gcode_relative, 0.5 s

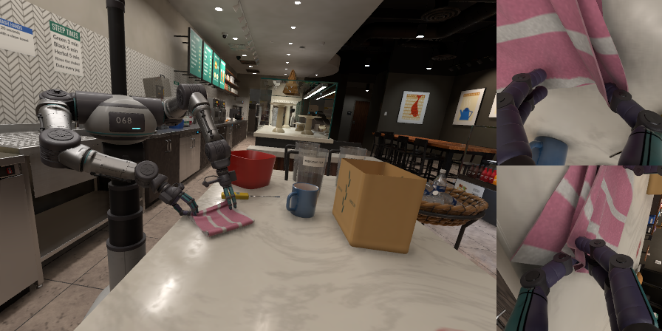R 447 100 889, 60 57 -56, 40 38 83, 0, tips 0 -4 96, 8 2 98, -8 2 99. L 449 224 894, 24 19 -95, -92 37 -16, 42, tips 0 23 96, 8 -30 97, -8 -30 97. Camera 1007 -164 1176, -76 61 -22, 61 79 8

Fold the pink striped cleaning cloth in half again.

T2 G91 G1 X-5.8 Y3.5 Z0.1 A-2.5 B-1.7 C1.8 S30.8
T2 M100 (thumb) 0.0 -9.0 -0.3
T2 M100 (index) 0.0 4.5 -0.5
T2 M100 (middle) 0.0 4.5 -0.8
